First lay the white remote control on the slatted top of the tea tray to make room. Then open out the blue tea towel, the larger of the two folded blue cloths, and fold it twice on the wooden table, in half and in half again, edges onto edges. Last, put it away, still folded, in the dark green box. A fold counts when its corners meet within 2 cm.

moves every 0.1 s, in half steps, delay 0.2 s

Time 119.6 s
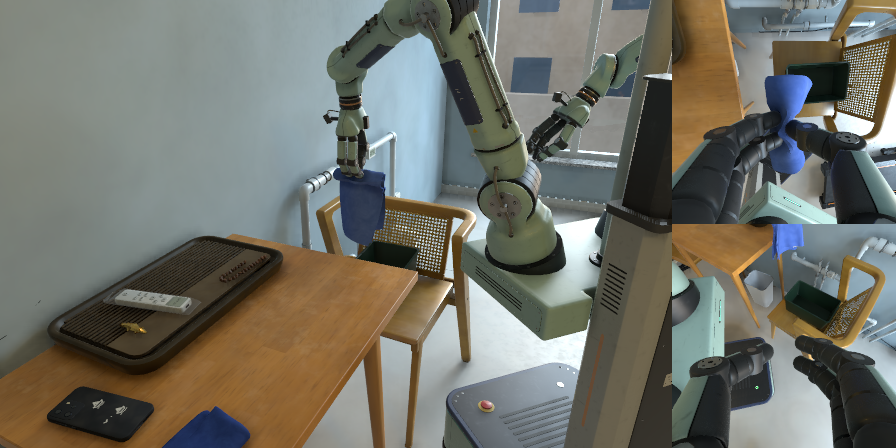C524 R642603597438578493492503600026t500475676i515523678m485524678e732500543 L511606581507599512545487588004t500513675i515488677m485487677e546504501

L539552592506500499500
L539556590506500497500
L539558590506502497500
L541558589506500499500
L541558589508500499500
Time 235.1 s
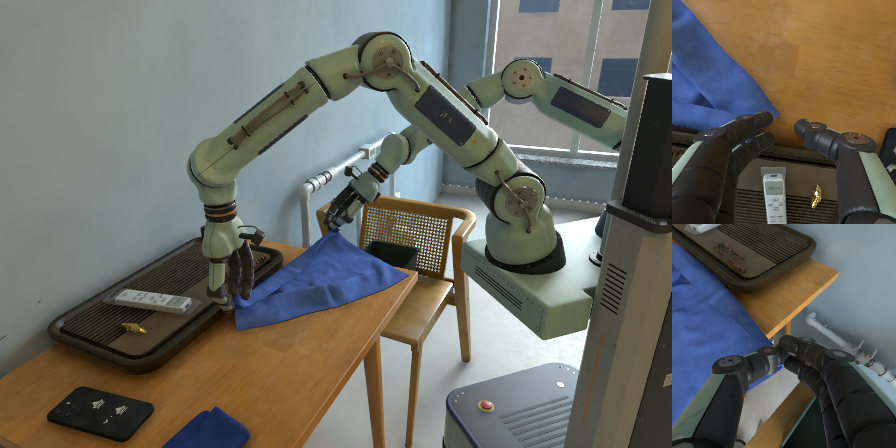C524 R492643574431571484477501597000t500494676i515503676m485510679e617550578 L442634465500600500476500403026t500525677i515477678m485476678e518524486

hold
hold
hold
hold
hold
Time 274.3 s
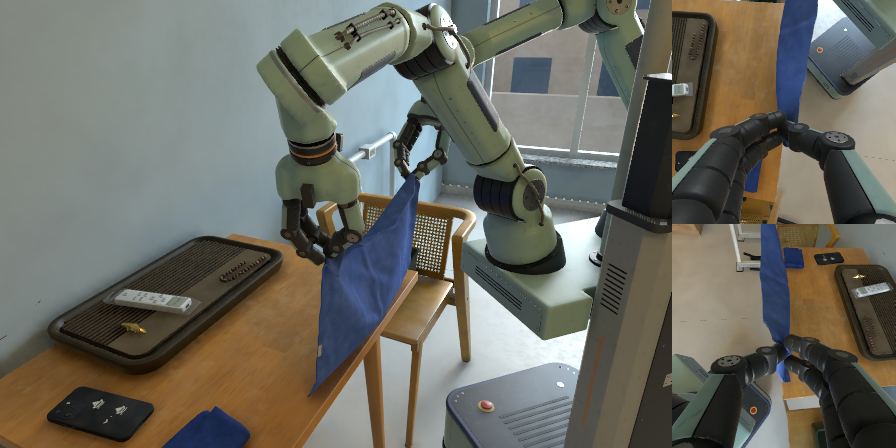C524 R538582503461578451420497560000t500493677i515509679m485511679e650507551 L495582415505593535597504475000t500503675i515494676m485488679e535516469

R511468490486510504500 L525470478507476493500
R505482495492506503500 L514484488503486495500
hold
L502500500500500500500
hold
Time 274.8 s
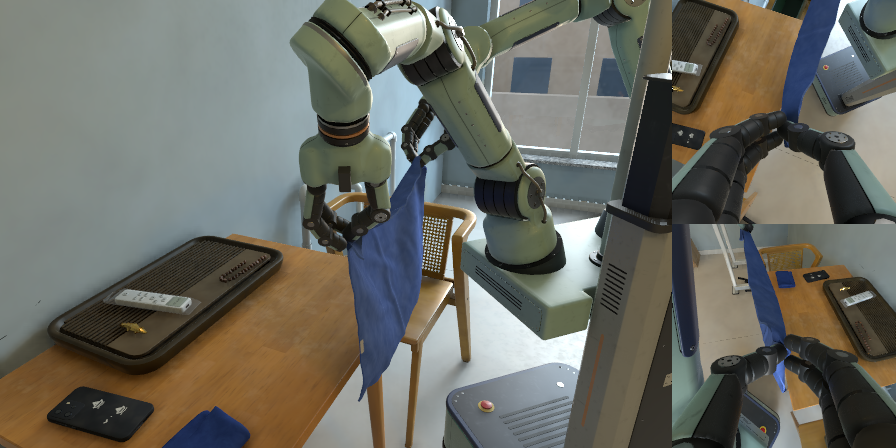C524 R541574501453571448426500567000t500493677i515509679m485511679e658503553 L502574410501591541600500497000t500503675i515494676m485488679e536517463

L500500502
hold
hold
hold
hold
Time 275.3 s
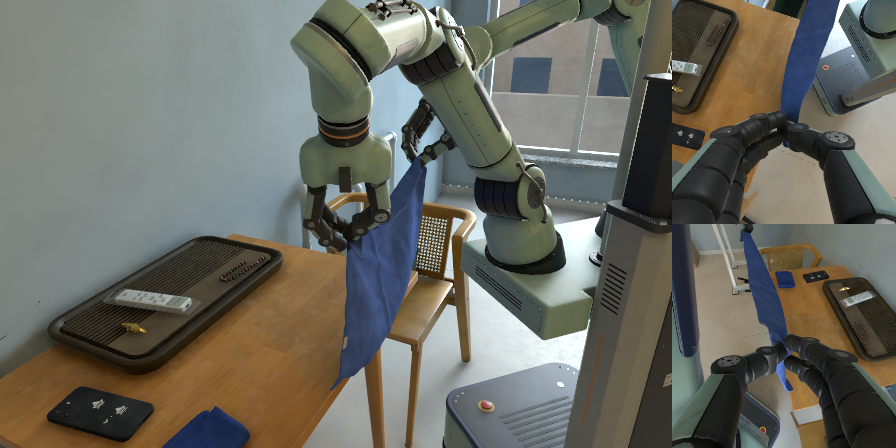C524 R541574501453571448426500567000t500492677i515509679m485511679e658503553 L502574410501591541600500496000t500503675i515494676m485488679e536517463

hold
hold
hold
hold
hold
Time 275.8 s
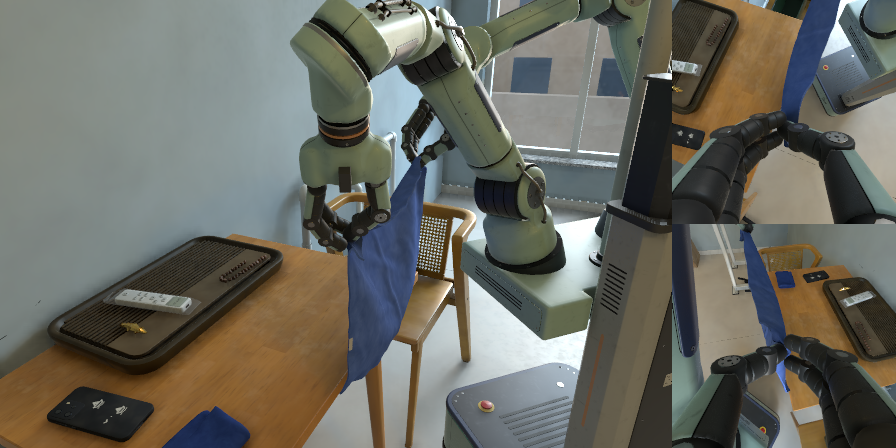C524 R541574501453571448426500567000t500492677i515509679m485511679e658503553 L502574410501591541600500496000t500503675i515494676m485488679e536517463

hold
hold
hold
hold
hold
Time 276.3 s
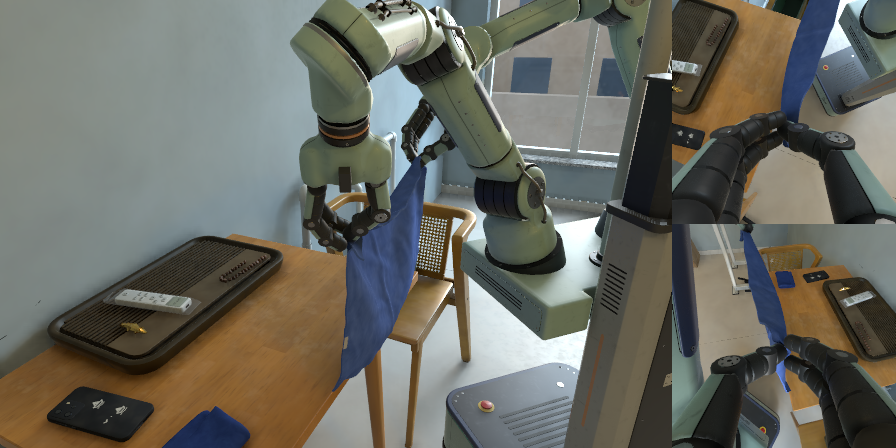C524 R541574501453571448426500567000t500492677i515509679m485511679e658503553 L502574410501591541600500496000t500503675i515494676m485488679e536517463

hold
hold
hold
hold
hold
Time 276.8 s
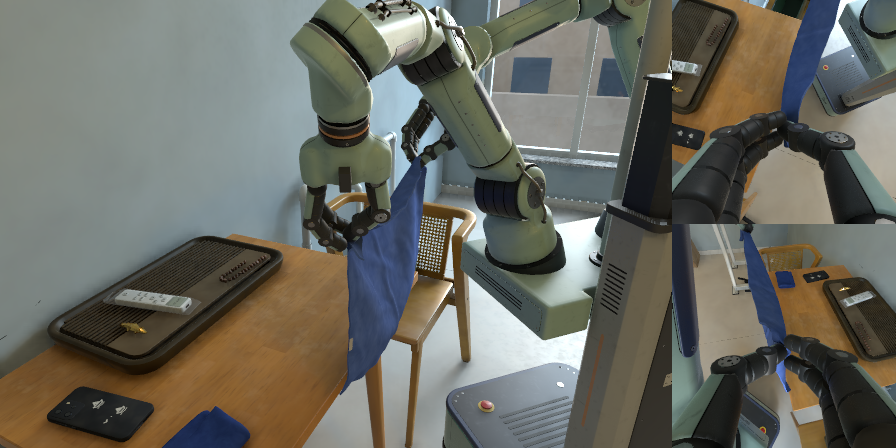C524 R541574501453571448426500567000t500492677i515509679m485511679e658503553 L502574410501591541600500496000t500503675i515494676m485488678e536517463

hold
hold
hold
hold
hold
hold
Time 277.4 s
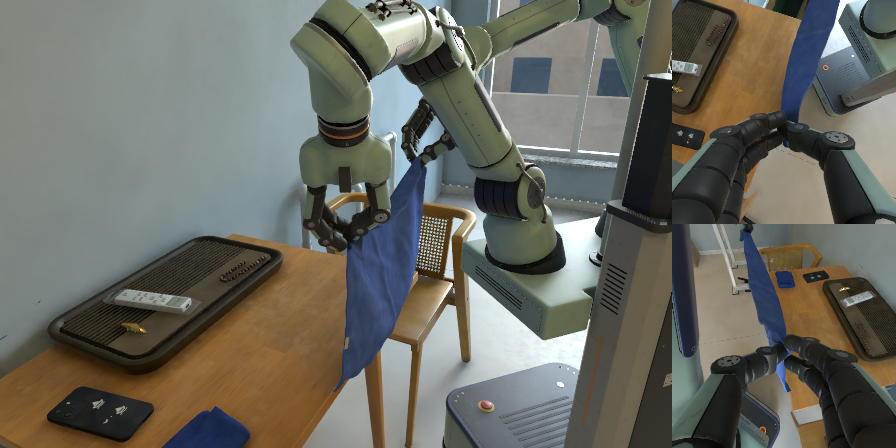C524 R541574501453571448426500567000t500492677i515509679m485511679e658503553 L502574410501591541600500496000t500503675i515494676m485488678e536517463

hold
hold
hold
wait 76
Le511496494
hold
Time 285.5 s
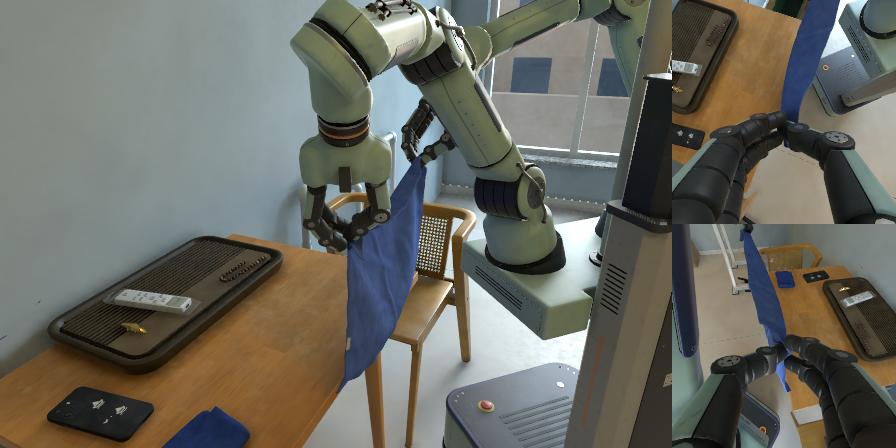C524 R541574501453571448426500567000t500492677i515509679m485511679e658503553 L502574410501591541600500496000t500503675i515494676m485488678e536517463

Le515494494
hold
Le513494494
hold
Le513496492
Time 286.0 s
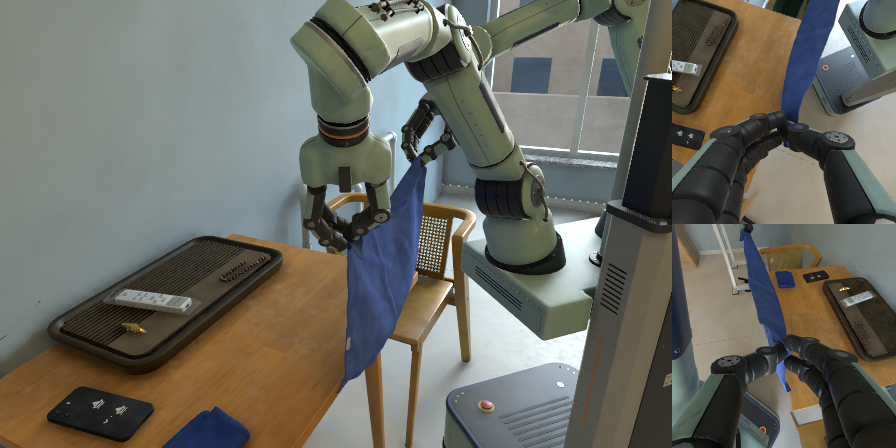C524 R541574501453571448426500567000t500492677i515509679m485511679e658503553 L501574410501591541600500496000t500503675i515494676m485488678e540516462

hold
R506506499 L505506495
R519526493 L514526488e507498493
R529554490 L524552483e505500491
R523584491 L518582485e490508497
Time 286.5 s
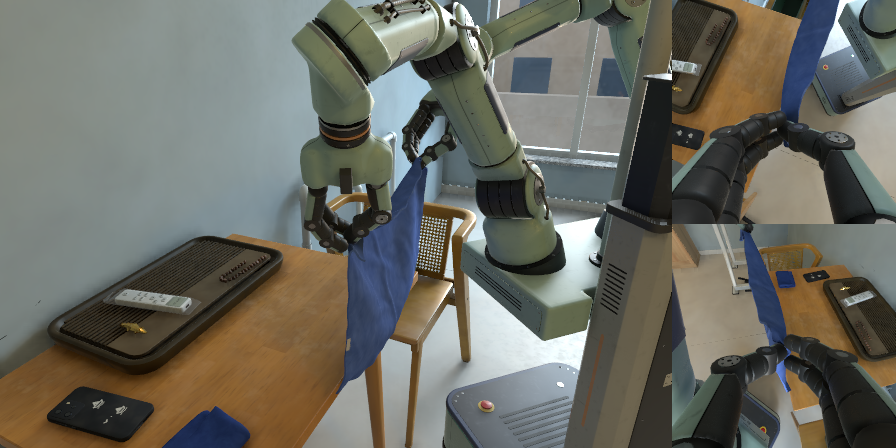C524 R542575501453571448426500567000t500492677i515509679m485511679e659503553 L502575410501591541600500496000t500503675i515494676m485488678e541515461

R508604497 L505604495e470516504
R495614505 L491614505e459522508
R485612508500502500500 L481608511e455526508
R470602516500508500500 L464598519498498500500e459528508
R453590525500516500500 L445588528498496500500e465524507
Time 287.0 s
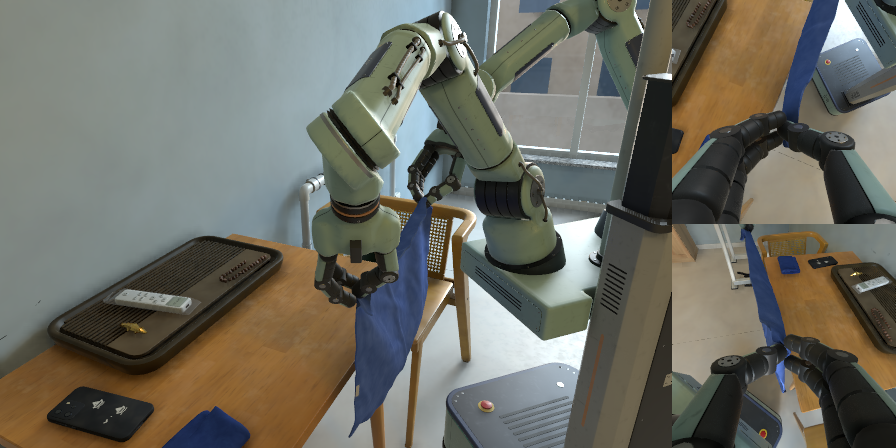C524 R544602500453571448426500567000t500492677i515509679m485511679e650509561 L503602408501591542600500496000t500503675i515494676m485488678e535520460

R440576531500520500500 L426576536498494500500
R432564536500522500500 L417564540498494500500
R427558538500522502500 L411558543500494500500
R425558539500522502500 L411558545500494500500
R422554537500522502500 L411556545500492502500
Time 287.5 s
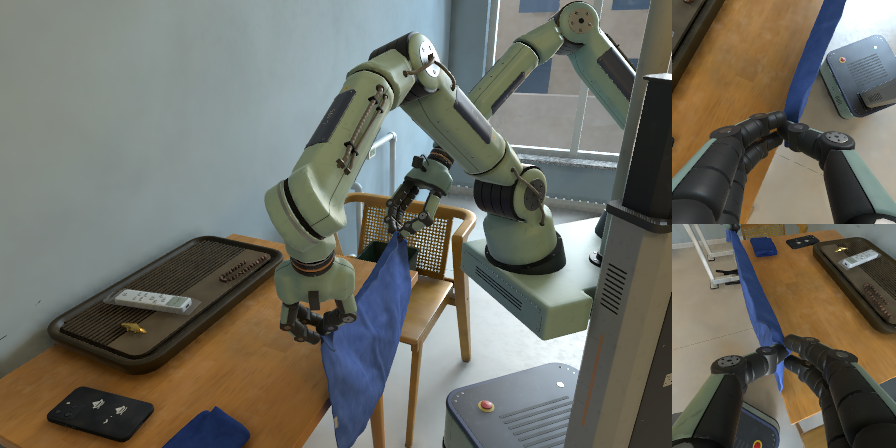C524 R530621507446571455436500577000t500493677i515509679m485511679e637518563 L487620416500591541600499500000t500503675i515494676m485488678e527526461

R423550539500522500500 L411550545
R423542539500520500500 L415544542498494502500
R423538539500518502500 L419538542498494502500
R421532539500518502500 L421532539500494502500
R421528539500518502500 L423530539500494502500
